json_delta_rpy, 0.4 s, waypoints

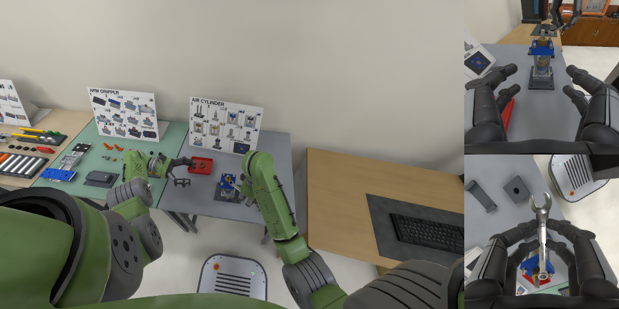R 380 -23 179, 1 0 -100, -86 52 0, 8, tips 18 -10 146, 18 13 146, -18 12 146, -18 -10 145. L 461 259 160, 0 -97 -26, -100 0 0, 72, tips 18 44 147, 18 -44 147, -18 -43 147, -18 44 146. Base. Camera 105 12 847, 58 8 -81, 14 -99 0

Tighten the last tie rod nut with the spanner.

{"right": {"position": {"x": 0.6, "y": 23.8, "z": -0.1}, "rotation": {"roll": 0.1, "pitch": 0.1, "yaw": 3.3}, "grip": 0.00, "thumb": {"thumb_x": 0.0, "thumb_y": 34.0, "thumb_z": -22.0}, "index": {"index_x": 0.0, "index_y": -47.9, "index_z": -38.0}, "middle": {"middle_x": 0.0, "middle_y": -47.6, "middle_z": -37.5}, "ring": {"ring_x": 0.0, "ring_y": 44.3, "ring_z": -35.3}}, "left": {"position": {"x": 0.1, "y": -0.1, "z": -0.1}, "thumb": {"thumb_x": 0.0, "thumb_y": -0.1, "thumb_z": 0.0}, "index": {"index_x": 0.0, "index_y": -0.1, "index_z": 0.0}, "middle": {"middle_x": 0.0, "middle_y": -0.3, "middle_z": 0.0}, "ring": {"ring_x": 0.0, "ring_y": -0.4, "ring_z": 0.8}}}
